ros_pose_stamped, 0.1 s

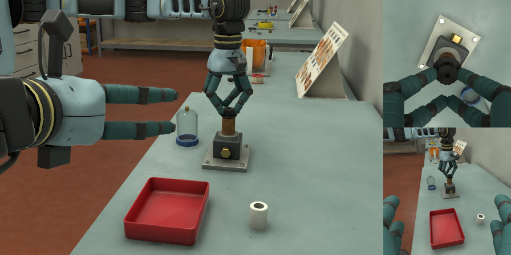R 573 -167 264, -2 97 -24, 100 2 -1, 112, tips 19 -66 131, 19 66 131, -19 66 131, -19 -66 131. L 564 292 125, 0 0 -100, -80 -61 0, 20, tips 18 18 130, 19 -18 130, -19 -6 126, -19 6 126. Base. Camera 834 -560 410, -36 86 -35, 92 38 0
right_pose: {position: {x: 0.5728, y: -0.1671, z: 0.2636}, orientation: {x: -0.551, y: -0.561, z: -0.429, w: 0.444}}
right_gripper: {position: 0.1117}
right_thumb: {thumb_x: 0.0186, thumb_y: -0.0659, thumb_z: 0.1312}
right_index: {index_x: 0.0186, index_y: 0.0657, index_z: 0.1312}
right_middle: {middle_x: -0.0186, middle_y: 0.0657, middle_z: 0.1312}
right_ring: {ring_x: -0.0186, ring_y: -0.0657, ring_z: 0.1312}
left_pose: {position: {x: 0.5645, y: 0.2917, z: 0.1255}, orientation: {x: -0.896, y: 0.444, z: 0.002, w: 0.002}}
left_gripper: {position: 0.0204}
left_thumb: {thumb_x: 0.0181, thumb_y: 0.0181, thumb_z: 0.1301}
left_index: {index_x: 0.0186, index_y: -0.0184, index_z: 0.1304}
left_middle: {middle_x: -0.0186, middle_y: -0.0055, middle_z: 0.1261}
left_ring: {ring_x: -0.0186, ring_y: 0.0064, ring_z: 0.1260}
base: {forward: 0.0000, left: 0.0000, turn_left: 0.000}

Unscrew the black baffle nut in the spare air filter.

right_pose: {position: {x: 0.5725, y: -0.1676, z: 0.2636}, orientation: {x: -0.552, y: -0.561, z: -0.429, w: 0.444}}
left_pose: {position: {x: 0.5579, y: 0.2821, z: 0.1268}, orientation: {x: -0.988, y: 0.154, z: 0.003, w: 0.001}}
left_gripper: {position: 0.0052}
left_thumb: {thumb_x: 0.0181, thumb_y: 0.0045, thumb_z: 0.1251}
left_index: {index_x: 0.0186, index_y: 0.0015, index_z: 0.1224}
left_middle: {middle_x: -0.0186, middle_y: 0.0015, middle_z: 0.1228}
left_ring: {ring_x: -0.0186, ring_y: -0.0015, ring_z: 0.1231}
